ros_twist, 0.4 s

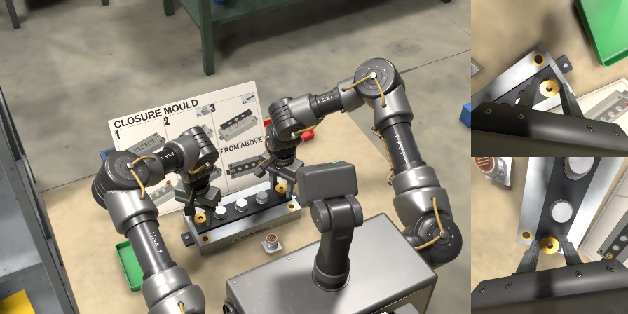R 533 -174 933, 0 0 -100, 88 47 0, 41. L 542 66 933, 0 0 -100, 75 66 0, 41. Base. Camera -491 430 2299, 63 -29 -72, -44 -90 -3

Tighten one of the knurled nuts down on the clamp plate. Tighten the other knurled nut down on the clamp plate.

right_twist: {linear: {x: 0.000, y: 0.000, z: 0.002}, angular: {x: 0.00, y: 0.01, z: 2.25}}
right_gripper: {position: 0.041}
left_twist: {linear: {x: 0.000, y: 0.001, z: 0.000}, angular: {x: 0.01, y: -0.02, z: 2.24}}
left_gripper: {position: 0.041}
cmd_vel: {linear: {x: 0.000, y: 0.000}, angular: {z: 0.000}}
